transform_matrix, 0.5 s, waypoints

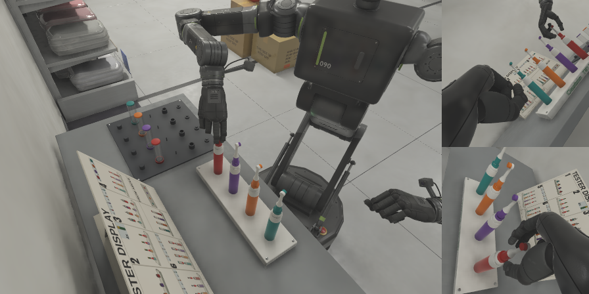R 439 -188 188, 4 3 -100, 77 64 5, 28, tips 15 26 124, 24 68 125, 6 68 125, -10 40 66, -21 39 60. L 387 249 118, 55 -57 -61, -25 58 -77, 0, tips 35 -65 102, 21 -42 64, 6 -40 64, -10 -38 59, -22 -37 55. Base. Camera 916 159 741, -57 -40 -72, -59 80 2
right matrix: -0.642 0.766 0.038 0.439 0.767 0.641 0.027 -0.188 -0.004 0.046 -0.999 0.188; gripper: 0.028; thumb: 0.015 0.026 0.124; index: 0.024 0.068 0.125; middle: 0.006 0.068 0.125; ring: -0.010 0.040 0.066; little: -0.021 0.039 0.060
left matrix: -0.797 -0.246 0.552 0.387 -0.576 0.585 -0.571 0.249 -0.182 -0.773 -0.607 0.118; gripper: 0.000; thumb: 0.035 -0.065 0.102; index: 0.021 -0.042 0.064; middle: 0.006 -0.040 0.064; ring: -0.010 -0.038 0.059; little: -0.022 -0.037 0.055
base: 0.000 0.000 0.000

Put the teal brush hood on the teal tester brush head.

right matrix: -0.642 0.765 0.037 0.438 0.766 0.642 0.026 -0.186 -0.003 0.045 -0.999 0.254; gripper: 0.027; index: 0.023 0.067 0.125
left matrix: -0.797 -0.246 0.552 0.387 -0.576 0.585 -0.571 0.249 -0.183 -0.773 -0.608 0.118; thumb: 0.035 -0.065 0.101
